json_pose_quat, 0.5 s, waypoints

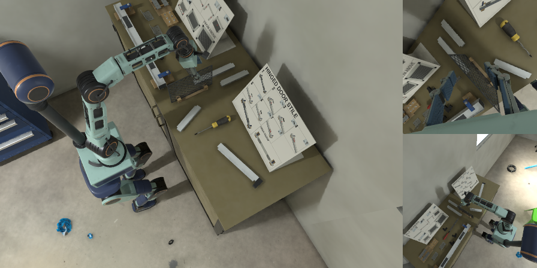R 569 78 245, 31 2 -95, -46 -87 -17, 73. Base. Camera 234 -600 1355, 16 33 -93, 88 -47 -1
{"arm": {"position": [0.569, 0.078, 0.245], "rotation": [0.049, -0.957, 0.247, -0.147], "gripper": 0.073}, "base": [0.000, 0.000, 0.000]}

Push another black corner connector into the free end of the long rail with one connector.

{"arm": {"position": [0.582, 0.258, 0.205], "rotation": [0.018, -0.980, 0.120, -0.159]}}
